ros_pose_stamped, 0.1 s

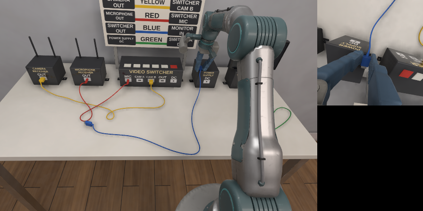R 679 229 120, 11 8 -99, -35 94 4, 19. Base. Camera -204 184 637, 71 19 -68, 31 -95 5
pose: {position: {x: 0.6794, y: 0.2286, z: 0.1195}, orientation: {x: -0.176, y: 0.982, z: 0.029, w: 0.059}}
gripper: {position: 0.0194}
base: {forward: 0.0000, left: 0.0000, turn_left: 0.000}

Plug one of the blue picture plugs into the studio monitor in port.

pose: {position: {x: 0.6795, y: 0.2277, z: 0.1229}, orientation: {x: -0.176, y: 0.982, z: 0.029, w: 0.060}}
gripper: {position: 0.0000}
base: {forward: 0.0000, left: -0.0002, turn_left: 0.000}
